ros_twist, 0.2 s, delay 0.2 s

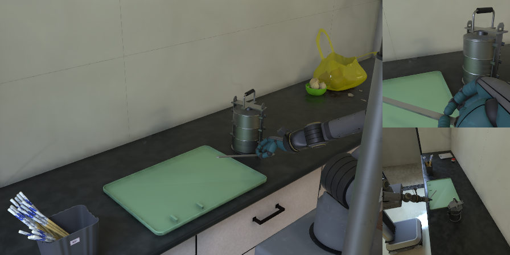R 454 -133 112, 42 61 -68, 81 -59 -2, 0, tips 15 35 89, 15 53 91, 5 38 53. Base. Camera -385 852 819, 69 -58 -43, -65 -76 -1

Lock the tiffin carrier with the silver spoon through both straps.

twist: {linear: {x: -0.028, y: -0.176, z: 0.064}, angular: {x: -0.04, y: 0.00, z: -0.52}}
gripper: {position: 0.000}
thumb: {thumb_x: 0.000, thumb_y: 0.000, thumb_z: 0.000}
index: {index_x: 0.000, index_y: 0.000, index_z: 0.000}
middle: {middle_x: 0.000, middle_y: 0.000, middle_z: 0.000}
cmd_vel: {linear: {x: 0.000, y: 0.000}, angular: {z: 0.00}}
